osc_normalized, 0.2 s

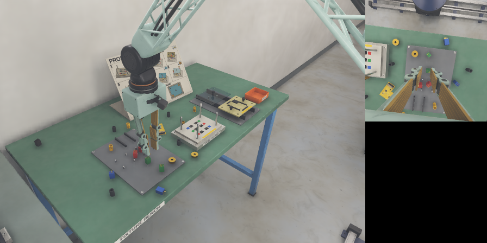R 855 77 91, -2 -1 -100, 0 100 -1, 30. Base. Camera 277 534 710, 55 -60 -57, -73 -68 1

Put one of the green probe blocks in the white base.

[0.037, 0.058, -0.078, 0.000, 0.000, 0.000, 0.66, 0.000, 0.000, 0.000]
